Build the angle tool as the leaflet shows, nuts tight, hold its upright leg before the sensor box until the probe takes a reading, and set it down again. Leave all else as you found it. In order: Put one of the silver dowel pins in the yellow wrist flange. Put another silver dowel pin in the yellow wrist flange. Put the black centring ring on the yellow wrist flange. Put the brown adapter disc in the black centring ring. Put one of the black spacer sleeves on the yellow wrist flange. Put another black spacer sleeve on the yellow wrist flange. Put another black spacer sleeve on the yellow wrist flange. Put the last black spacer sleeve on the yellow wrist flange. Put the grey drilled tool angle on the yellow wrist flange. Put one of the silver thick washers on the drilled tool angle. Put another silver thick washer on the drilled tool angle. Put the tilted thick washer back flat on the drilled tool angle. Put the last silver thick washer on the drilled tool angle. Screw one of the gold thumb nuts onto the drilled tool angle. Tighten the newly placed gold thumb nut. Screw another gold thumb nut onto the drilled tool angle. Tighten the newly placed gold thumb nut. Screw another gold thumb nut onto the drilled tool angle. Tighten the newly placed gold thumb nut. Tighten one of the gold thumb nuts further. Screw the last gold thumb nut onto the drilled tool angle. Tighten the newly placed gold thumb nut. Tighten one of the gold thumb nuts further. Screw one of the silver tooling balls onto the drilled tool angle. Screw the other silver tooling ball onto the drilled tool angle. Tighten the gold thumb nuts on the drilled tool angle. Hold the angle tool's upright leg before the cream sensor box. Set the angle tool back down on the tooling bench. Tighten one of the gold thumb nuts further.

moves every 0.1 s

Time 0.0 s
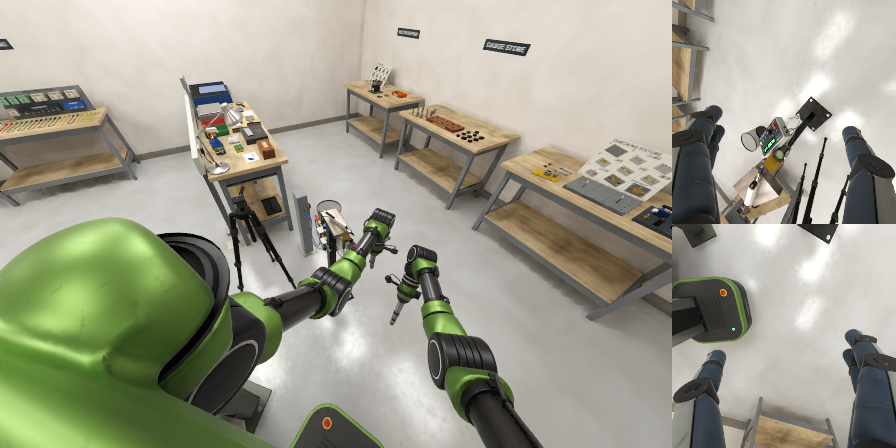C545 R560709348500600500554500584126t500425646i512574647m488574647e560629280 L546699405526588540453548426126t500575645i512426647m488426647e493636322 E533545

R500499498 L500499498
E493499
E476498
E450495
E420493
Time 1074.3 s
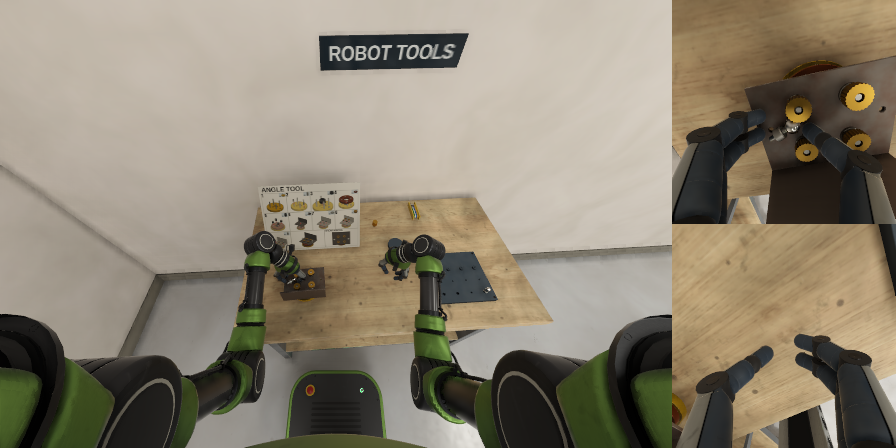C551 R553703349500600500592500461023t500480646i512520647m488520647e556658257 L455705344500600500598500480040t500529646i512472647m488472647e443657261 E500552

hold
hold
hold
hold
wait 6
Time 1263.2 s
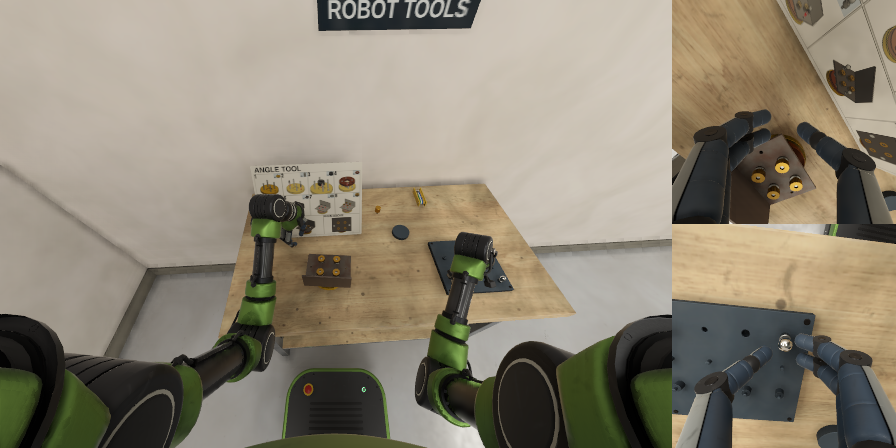C551 R606681334500600499403500474025t500479646i512520647m488520646e559658255 L461668366499600501557500582028t500523646i512478647m488478646e446653275 E500552

L468544483
L468547483
L472545485500499500500
L478536488
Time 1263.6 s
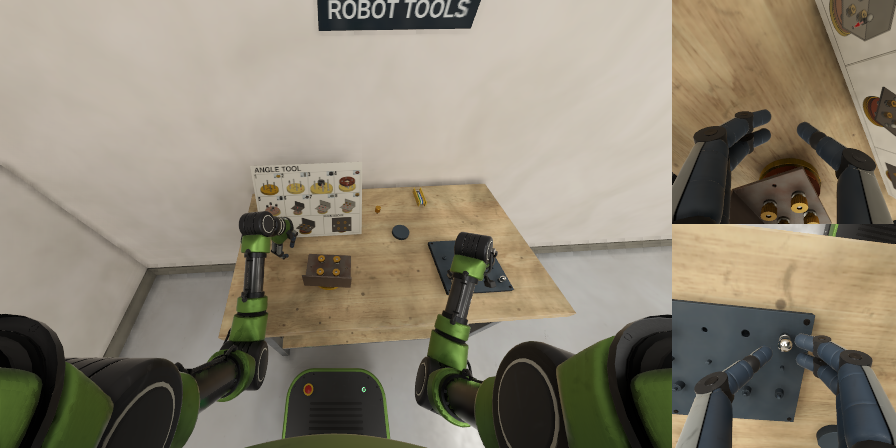C551 R606681334500600499403500474025t500479646i512520647m488520646e559658256 L452681361501600500553500585028t500523646i512478647m488478646e443656265 E500552

L484527491
L490516494
hold
hold
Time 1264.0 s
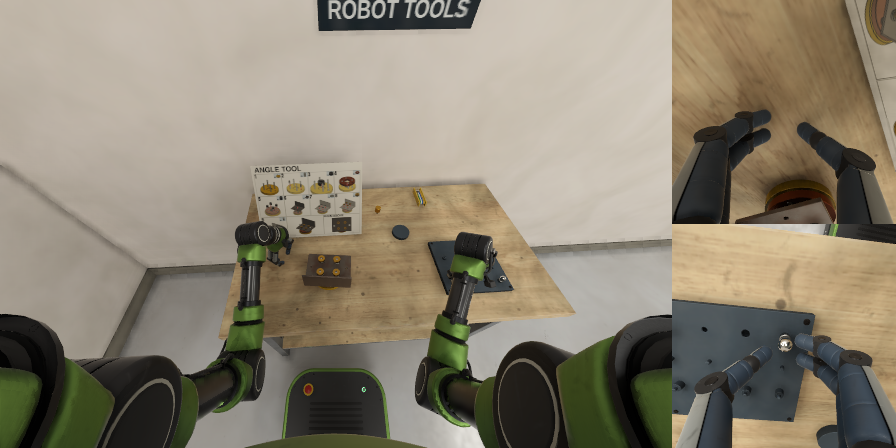C551 R606681334500600499403500474025t500479646i512520647m488520646e559658256 L448689359500600500553500585028t500523646i512478647m488478646e443657261 E500552

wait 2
R500500499 L500499499
R500501499
R500504498
R500507498
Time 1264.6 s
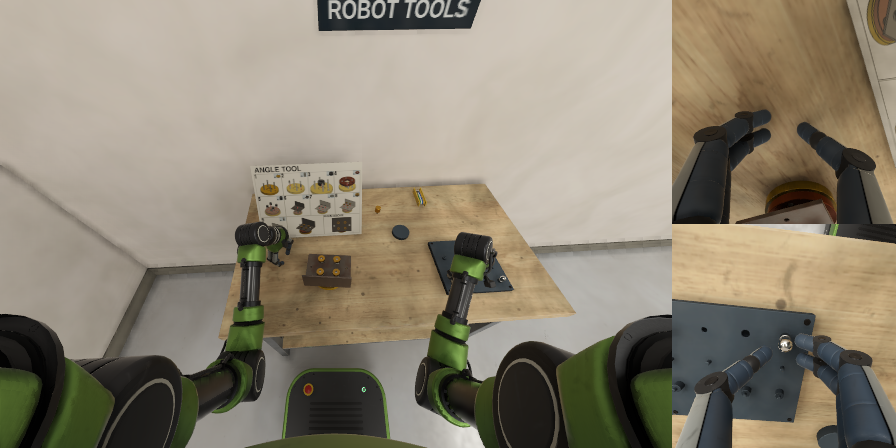C551 R606682334500600499403500474025t500479646i512520647m488520646e559658255 L447689359500600500553500585028t500523646i512478647m488478646e443657261 E500552

R501510498
R501511499
R501511499
R500510499
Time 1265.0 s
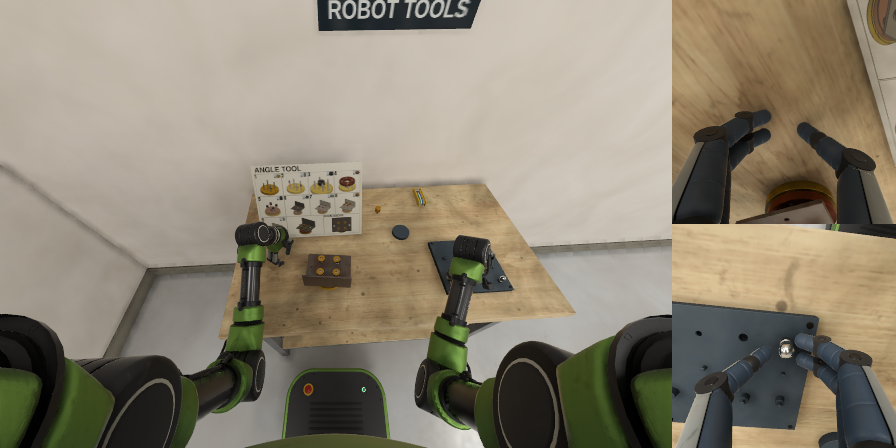C551 R606685334500600499403500474025t500479646i512520647m488520646e558658254 L448689359500600500553500585028t500523646i512478647m488478646e443657261 E500552

R500508498
R500505499
R500502499501500500500
hold
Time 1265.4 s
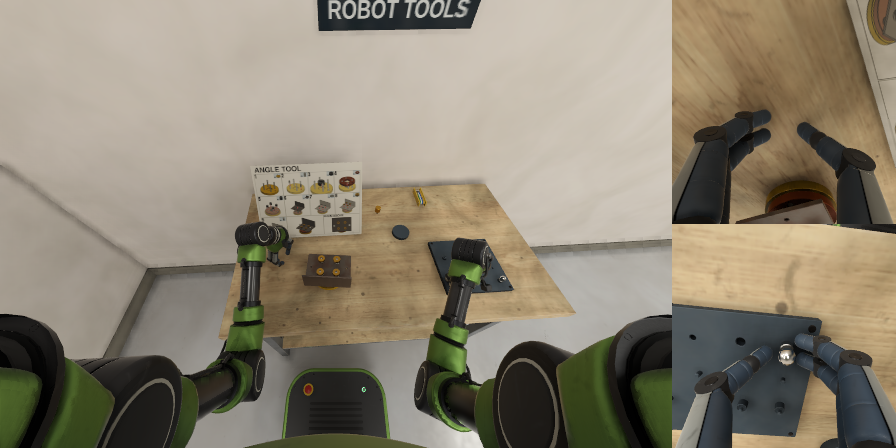C551 R606687334500600499403500474025t500479646i512520647m488520646e558658254 L448689359500600500553500585028t500523646i512478647m488478646e443657261 E500552

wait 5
R499500500
hold
hold
R499500500
hold
hold
hold
Rt500506500i500495500m500496501
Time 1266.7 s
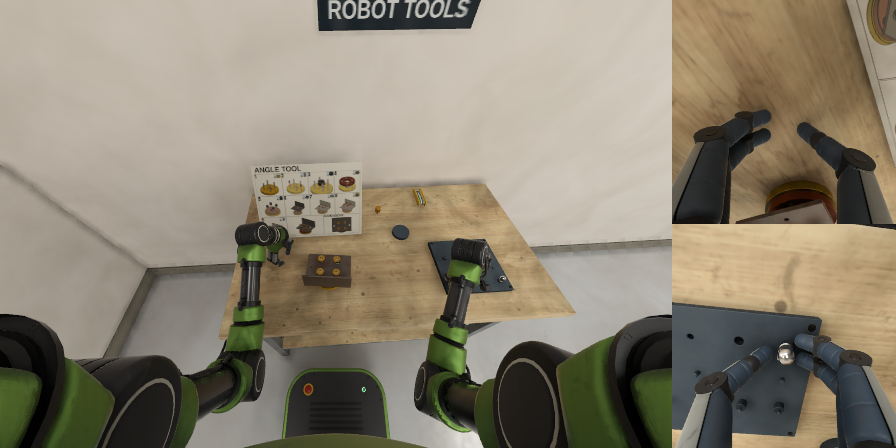C551 R606688334500600500403500474025t500479646i512520647m488520646e558658253 L448689359500600500553500585028t500523646i512478647m488478646e443657261 E500552

hold
Rt500506500i500494500m500495500
Rt500506500i500494500m500494500
Rt500505500i500494500m500494500
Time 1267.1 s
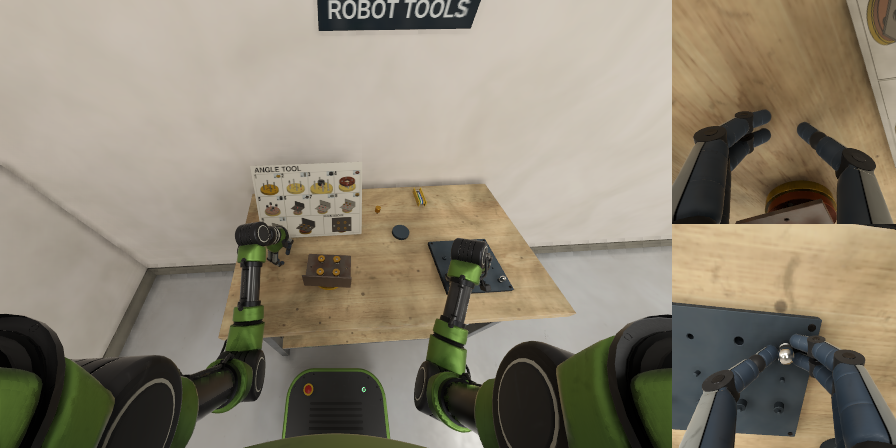C551 R606688334500600500403500474012t500486646i512514647m488515647e558658253 L448689359500600500553500585028t500523646i512478647m488478646e443657261 E500552

Rm500494500
Rt500503499i500497499m500498499
Rt500503498
Rt500506498i500495498m500498499
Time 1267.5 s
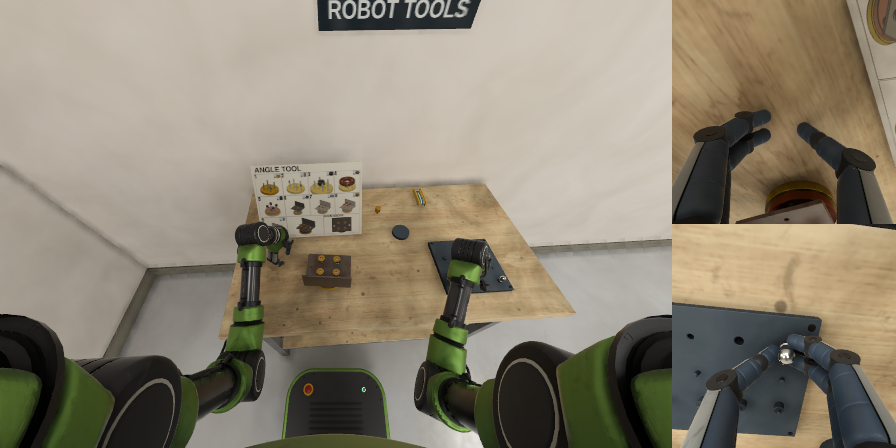C551 R606688334500600500403500474006t500488646i512512647m488511646e558658253 L448689359500600500553500585028t500523646i512478647m488478646e443657261 E500552

hold
hold
Rt500504499
hold
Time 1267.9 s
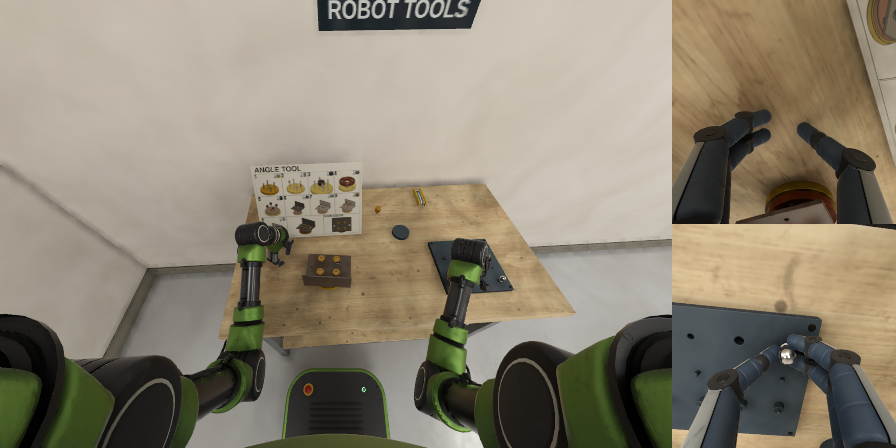C551 R606688334500600500403500474005t500489646i512512647m488510646e558658253 L448689359500600500553500585028t500523646i512478647m488478646e443657261 E500552

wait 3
Rt500503499i500496499
Rm500499500
hold
hold
Rt500502499i500497499m500500499
hold
R500500499m500501500
Rt500503499i500495498m500499500
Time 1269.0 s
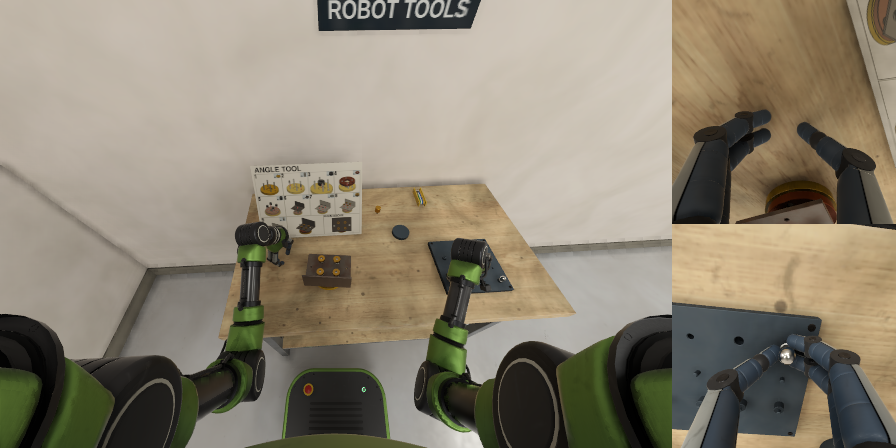C551 R606688334500600500403500474005t500489646i512512647m488511646e558658253 L448689359500600500553500585028t500523646i512478647m488478646e443657261 E500552

Rt500504499
R500500499m500498500
Rt500504498
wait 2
R500499499t500503499i500496499m500499500
R500497499i500495498
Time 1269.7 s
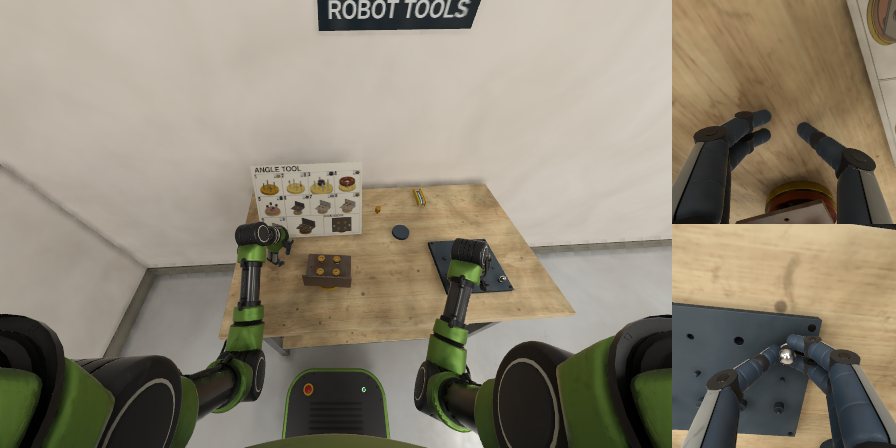C551 R606688334500600500403500474004t500489645i512512647m488510646e558658253 L448689359500600500553500585028t500523646i512478647m488478646e443657261 E500552

R500494499
R500491499m500499499
R500489499t500504499i500497499
R500489499
